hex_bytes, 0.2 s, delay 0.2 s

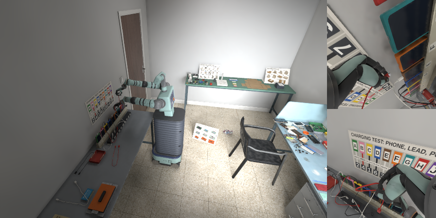R -546 928 1679, -8 81 -59, -99 0 14, 0, tips 14 32 90, 16 44 91, 5 38 54. L -641 1161 1742, -16 31 -94, 99 -1 -17, 1, tips 13 -31 104, 19 -45 105, 3 -45 105. Base. Camera 2147, -1 55 83, 100 1 0

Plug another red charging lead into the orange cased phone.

7C28008528057F87F3FED80080080080080080080080080088C7FA827800800800FFF800800800800800800800800800800800800
